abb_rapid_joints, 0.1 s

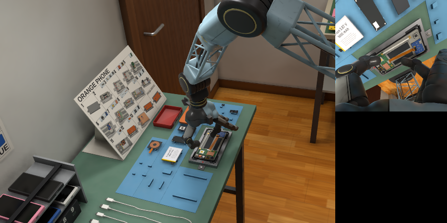R joints -5 55 -29 99 34 36 86, 702 -199 49, -5 -6 -100, -61 -79 8, 50, tips 0 -38 160, 30 122 159, 0 36 162, -30 119 162. Torso joints 605. Camera 310 883 1034, 36 -73 -59, -93 -36 -12
MoveAbsJ [-5.3,55.2,-28.6,99.4,33.8,35.9,86.5], vmax, fine, tool0;
g_MoveTo 50.1;
Set_thumb [0.0,-37.8,159.7];
Set_index [30.3,122.4,159.1];
Set_middle [0.0,35.6,161.7];
Set_ring [-30.3,119.2,161.9];
Set_torso [605.3];

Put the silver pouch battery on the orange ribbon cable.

MoveAbsJ [-3.0,54.3,-23.7,98.0,27.7,33.8,71.2], vmax, fine, tool0;
g_MoveTo 50.5;
Set_thumb [0.0,-37.8,159.5];
Set_index [30.3,125.1,156.5];
Set_middle [0.0,36.1,161.8];
Set_ring [-30.3,122.9,158.3];
